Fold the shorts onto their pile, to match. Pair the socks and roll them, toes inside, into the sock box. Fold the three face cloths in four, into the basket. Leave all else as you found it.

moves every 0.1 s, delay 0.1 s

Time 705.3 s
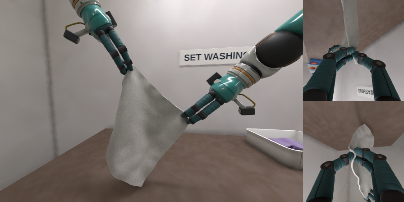C505 R531514324436570532460506408000t500494643i512509646m488508645e599431251 L482480326550582527467490594000t500506644i512496645m488492646e393430265 E508505

R517483500497496493500m500491497e494485493 L502509507498510495500
R515483499496496493500i500489496e497489493 L503509506499510495500
R515483499496496493500e498491494 L503510506499509495500t500497499
R514482500497496493500t500510495e497492495 L504509505499509495500
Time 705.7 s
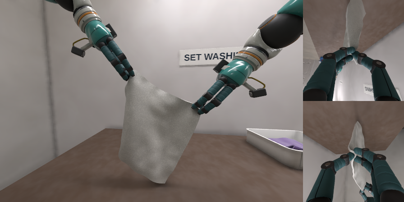C505 R538506324442578524467505406000t500494643i512508646m488507645e597426248 L483483329559579517480493598000t500506644i512496645m488492646e393436269 E508505

R513484500497495493500m500491496e499496497 L504511505498509495500
R510482500498495493500t500511495e499496497 L505508505499509495500
R510486500497496493500e499498499 L505511505498510495500
R509485500497496493500e498499501 L505508505498510495500i500502499
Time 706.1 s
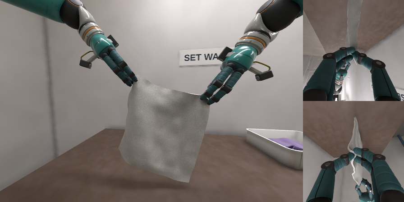C505 R543499323449584517473504404000t500494643i512508646m488507645e596424247 L486488331566575506494497600000t500506644i512496645m488492646e394442274 E508505

R508486500497495493500e497500503 L505508505499509495500
R506487500497495493500i500489495e495500504 L506507504499509495500
R505490500497496493500e494500505 L505508504498509496500t500497499
R504490501497496493500e492499505 L505504503499509495500
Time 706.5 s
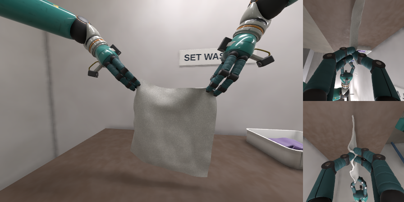C505 R547494323458590510480502402000t500494643i512507646m488507645e595424248 L488490332571570495508499600000t500506644i512496645m488492646e397448278 E508505

R504493501497496494500m500490496e491500507 L503506502499509496500
R502495500498497496500e494500505 L502502502499506497500
L501500501m500506498
hold
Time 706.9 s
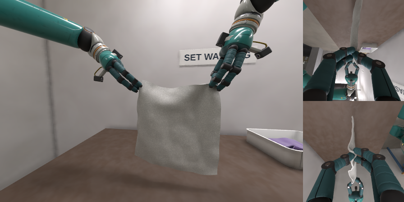C505 R548492323463593506484500401000t500494643i512507646m488507645e592424250 L489492333574566488517500599000t500506644i512496645m488492646e399452281 E508505

R500499500
hold
Lt500496498
E494504
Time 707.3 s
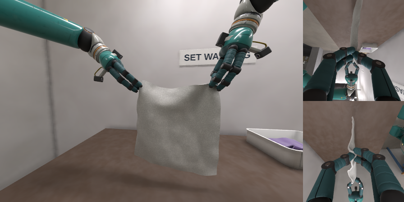C505 R548491323463593506484500401000t500494643i512507646m488507645e592424250 L489492333574567488516500599000t500506644i512496645m488493646e399452281 E508505

E476518
E456532
E449538
E462528
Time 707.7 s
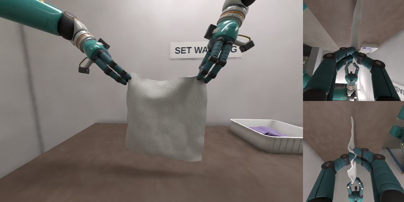C510 R534489329462593501498500400000t500494643i512507646m488507645e588421262 L474489330575567498502500600000t500506644i512496645m488493646e392450267 E500511

hold
hold
hold
hold
